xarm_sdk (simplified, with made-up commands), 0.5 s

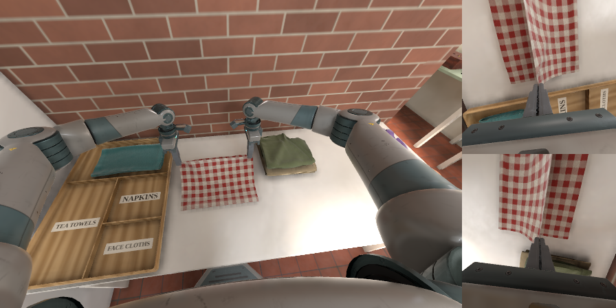R 643 -162 923, -14 0 -99, 99 0 -14, 2. L 638 190 925, -14 0 -99, -99 -1 14, 2. Base. Head -7 51. Camera 132 -9 1578, 63 -7 -78, -11 -99 0
right.set_servo_cartesian([643.4, -161.9, 923.1, -171.8, 0.0, 90.2])
right.set_gripper_position(13)
left.set_servo_cartesian([637.9, 189.8, 924.7, 172.2, 0.0, -89.6])
left.set_gripper_position(15)
base.move(0.0, 0.0, 0.0)
head.move(-6.5, 50.6)

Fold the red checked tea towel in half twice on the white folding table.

right.set_servo_cartesian([659.0, -161.7, 920.1, -171.9, -0.1, 90.2])
right.set_gripper_position(31)
left.set_servo_cartesian([654.3, 190.6, 920.8, 172.0, -0.1, -89.6])
left.set_gripper_position(9)
base.move(-0.1, 0.0, 0.0)
